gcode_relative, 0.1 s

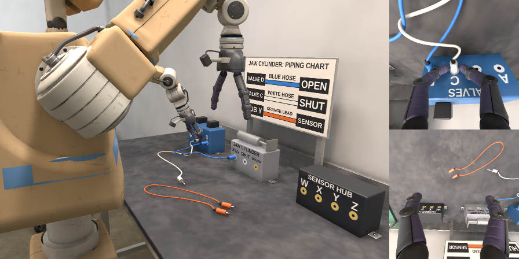R 404 -67 290, 0 0 -100, 0 100 0, 126, tips 0 -74 146, 0 74 147. L 586 422 61, 45 0 -89, 0 100 0, 21, tips 0 19 146, 0 -18 146. Base. Camera -28 -675 426, 46 85 -25, 88 -48 1

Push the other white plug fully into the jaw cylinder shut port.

T2 G91 G1 X0.0 Y0.0 Z0.0 A0.0 B0.0 C0.0 S23.7
